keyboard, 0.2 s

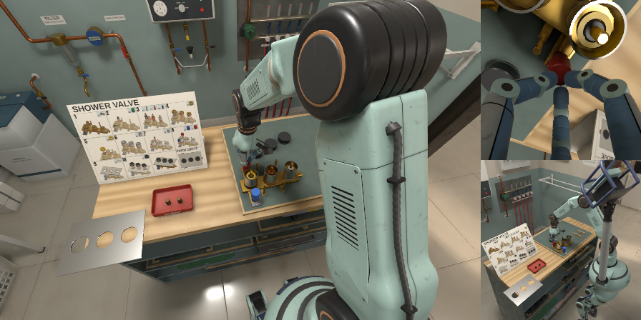R 22 570 453, 0 100 -1, -96 0 -27, 9, tips 0 -13 147, 11 7 147, -11 7 147. Base. Head -17 52. Camera 669, 0 78 62, 100 0 0

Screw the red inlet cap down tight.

> s1 q24 x1
